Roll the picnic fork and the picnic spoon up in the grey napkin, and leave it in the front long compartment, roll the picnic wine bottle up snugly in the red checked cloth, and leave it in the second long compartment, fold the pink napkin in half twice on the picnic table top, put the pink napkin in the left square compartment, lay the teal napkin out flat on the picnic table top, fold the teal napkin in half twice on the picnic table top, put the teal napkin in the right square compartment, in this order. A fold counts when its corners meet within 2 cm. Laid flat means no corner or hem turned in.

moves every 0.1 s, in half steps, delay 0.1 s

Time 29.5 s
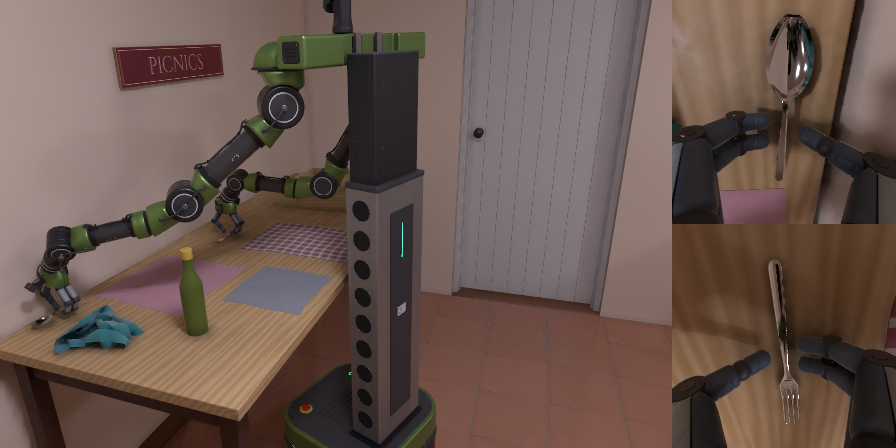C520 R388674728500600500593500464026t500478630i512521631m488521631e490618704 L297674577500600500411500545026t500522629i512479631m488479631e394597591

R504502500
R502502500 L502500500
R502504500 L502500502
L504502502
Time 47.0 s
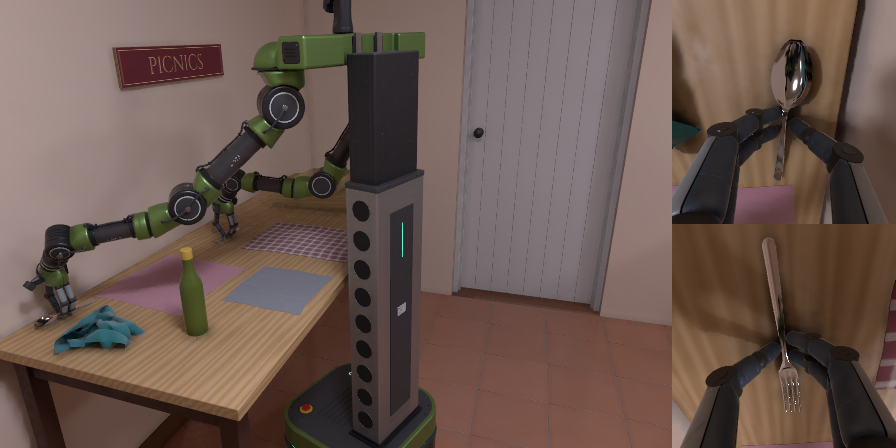C520 R386673725500600500593500463005t500488646i512510647m488510647e488617702 L298672574500600500412500548006t500512645i512489647m488489647e396599590

Rt500502499i500498499m500498499 Lt500495500i500506500m500505500
Rt500505497i500495497m500496497 Lt500499499i500502499m500501499
Rt500509495i500493496m500493496 Lt500495497i500504497m500503498
Rt500510495 Lt500492496i500507496m500506497
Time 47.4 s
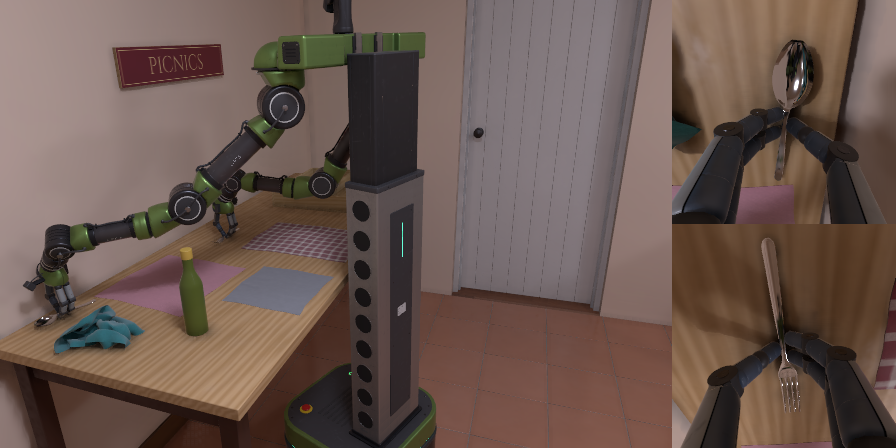C520 R386673725500600500593500463003t500489645i512509647m488509646e488617702 L298672574500600500412500548003t500511646i512491647m488490647e396599590

Ri500493497 Lt500490495i500508496m500507497
Lt500491496i500507497
Rm500493497 Lm500506498
Lt500495498
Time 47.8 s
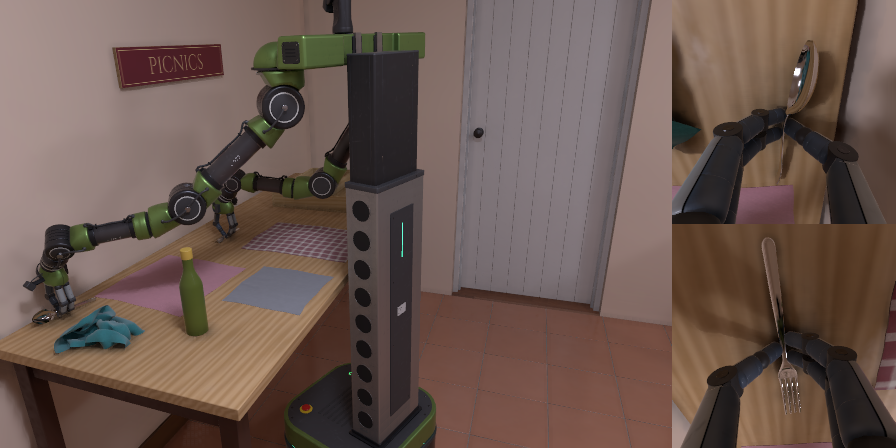C520 R386673725500600500593500463002t500490645i512509646m488509646e488617702 L298672574500600500412500548000t500507644i512494646m488492646e396599590

hold
hold
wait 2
R502494500 L504494500
R502490500 L504488500
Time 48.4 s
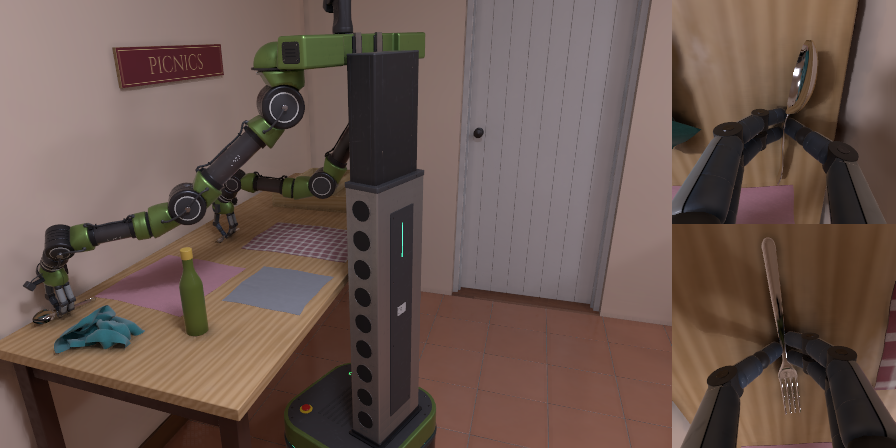C520 R386673725500600500593500463002t500490645i512509646m488509646e488617702 L298672574500600500412500548000t500507644i512494646m488492646e396599590

R502484500 L504484500
R502480500 L502480500
R502478500 L502476500
R502478500 L502476500
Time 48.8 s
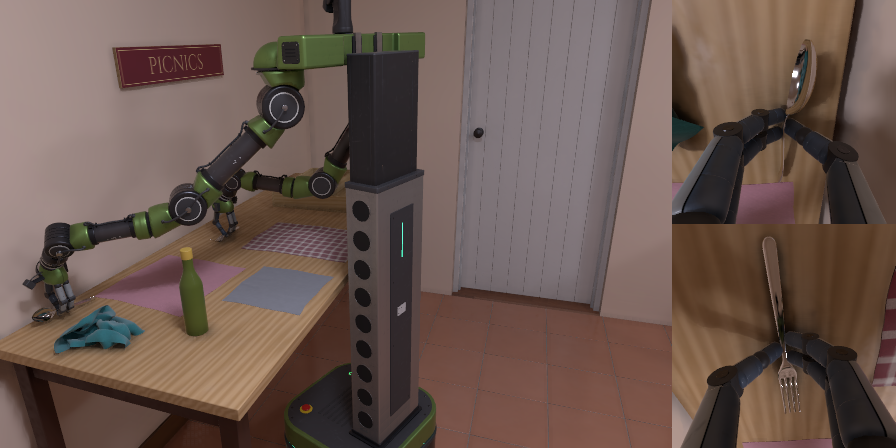C520 R386671725500600500593500463002t500490645i512509647m488509646e488617702 L298670574500600500412500548000t500507644i512494646m488493646e396599590

R502476500 L504476502
R502476500 L504476502
R504476500 L504476502
R504478500 L502476500
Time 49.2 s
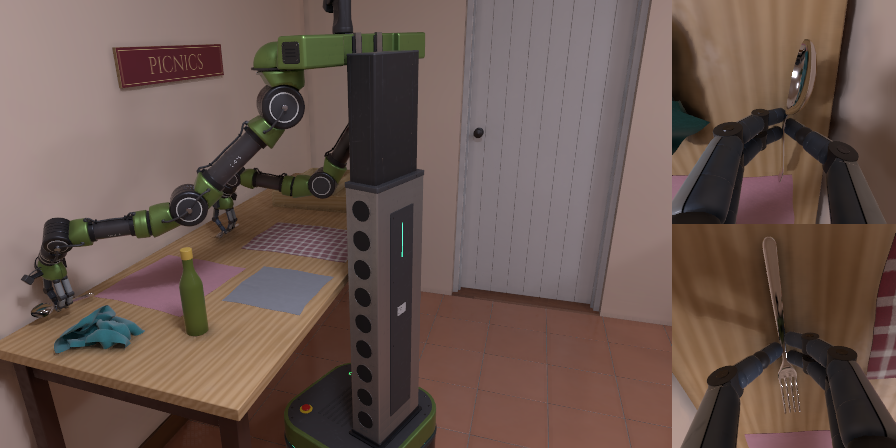C520 R386667725500600500593500463002t500490645i512509647m488509646e488617702 L298666574500600500412500548000t500507644i512494646m488493646e397600590

R504484500
hold
L504494500
R502496500
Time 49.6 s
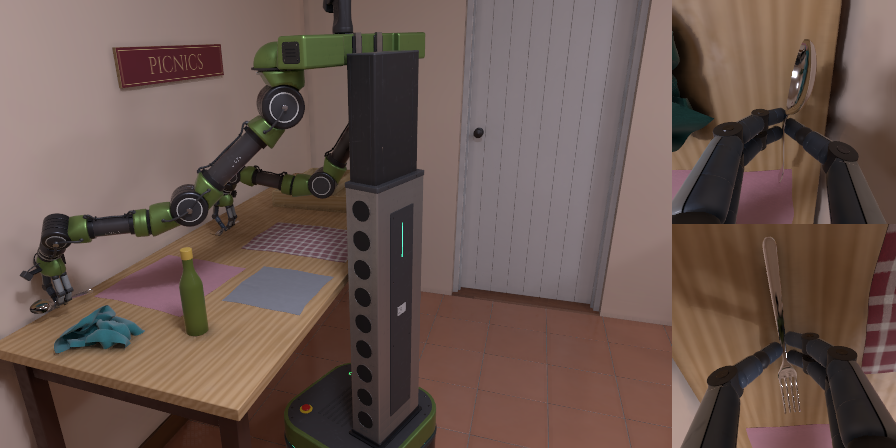C520 R386665724500600500593500463002t500490645i512509647m488509646e488617702 L298664574500600500412500548000t500507644i512494646m488493646e397600590

hold
Lm500506497
hold
hold
R502490500e496490500 L504490500e498490500
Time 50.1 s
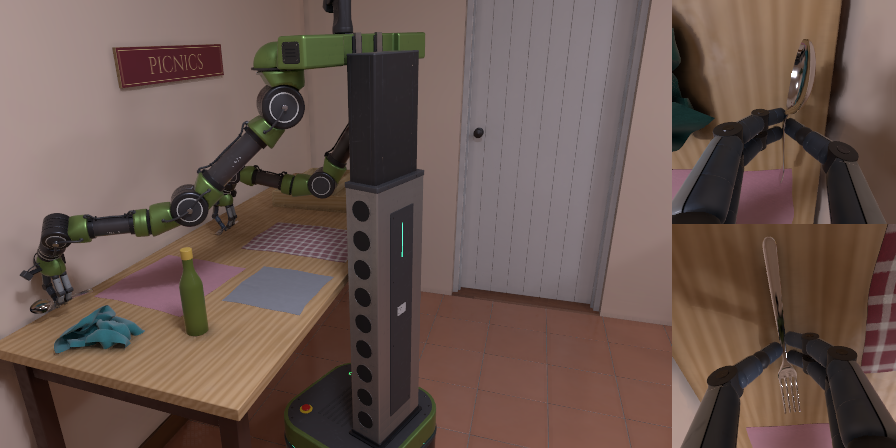C520 R386665724500600500593500463002t500490645i512509647m488509646e488617702 L298664574500600500412500548000t500507644i512494646m488493645e397600590

R502478500e496476500 L504476500e498476500
R502460500e496460500 L502458500t500496499e498460500
R504444500e496450500 L502442500t500499500i500501500m500500501e498450500
R504436500t500508497i500492496e496446500 L504434502t500501501i500500501m500498502e498446500
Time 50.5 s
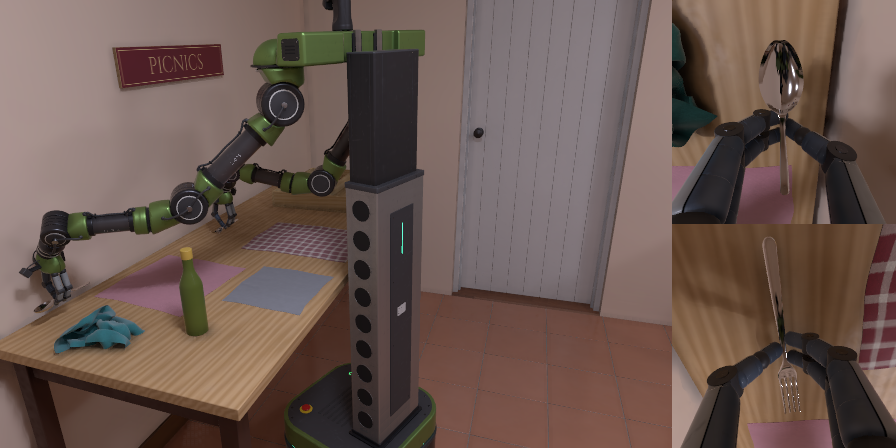C520 R386661724500600500593500463002t500490645i512509647m488509646e488612702 L298660574500600500412500548000t500505643i512496645m488496644e397595590

R504436500e496444500 L504434502e498444500
R504440500e496444500 L504440502i500501500e498442500
R502444500e496442500 L502444500t500499500m500501500e496442500
R502448500e496444500 L502446500i500502499e496442498
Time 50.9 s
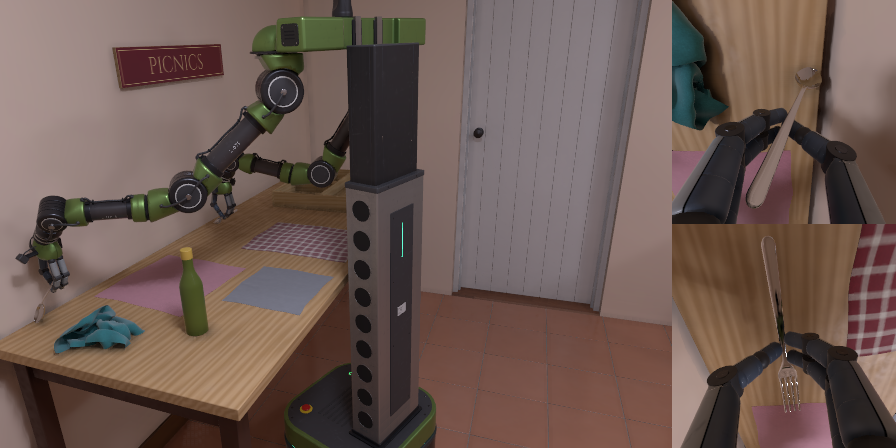C520 R386650724500600500593500463002t500490645i512509646m488509646e487603702 L298650574500600500412500548000t500506644i512495646m488494646e397587590

R502446500e496444500 L502444500e496444500
R504446500e496446500 L504444500e498444500
R504446502e496444500 L504444500t500498500e498444500
R504448502e496444500 L504446500e496442500
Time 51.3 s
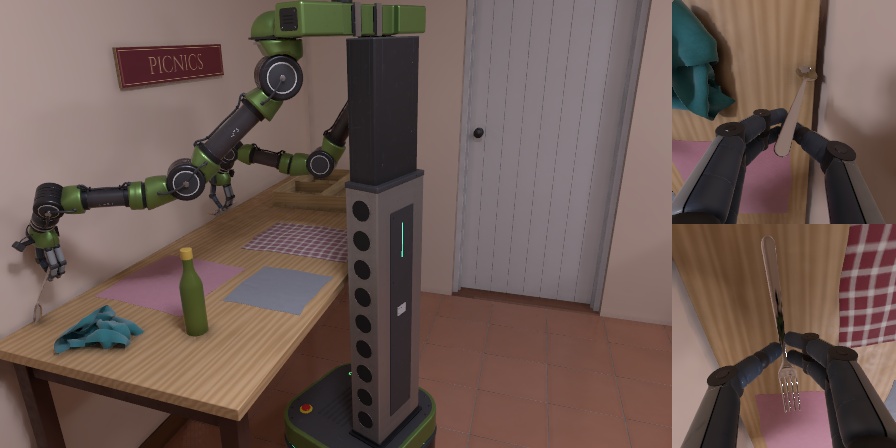C520 R386642724500600500593500463002t500490645i512509646m488509646e487595702 L298641574500600500412500548000t500506644i512495646m488494646e397578590

R504456500e496444500 L504454500t500498499m500501499e496442498
R504468500e496454500 L504468500t500498499i500503499m500502499e496452498
hold
Lt500498499
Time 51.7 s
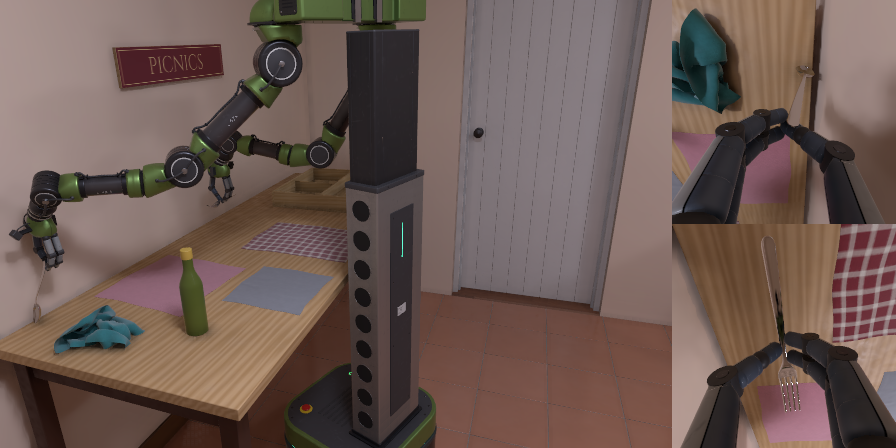C520 R386635724500600500593500463002t500490645i512509646m488509646e488587702 L298634574500600500412500548000t500505644i512496646m488495646e397570590

R502496500
Lt500497499m500502499
Li500503499
Lm500503499
hold
L502498500
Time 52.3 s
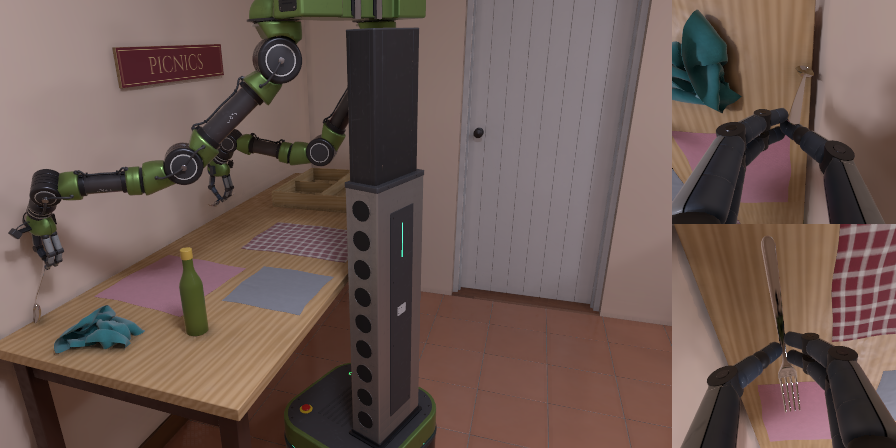C520 R386635724500600500593500463002t500490645i512509646m488509646e488587702 L298634574500600500412500548000t500505644i512496646m488495645e397570590

L502502500
L502506500t500496498i500504499
L502508500m500503499
L500510498
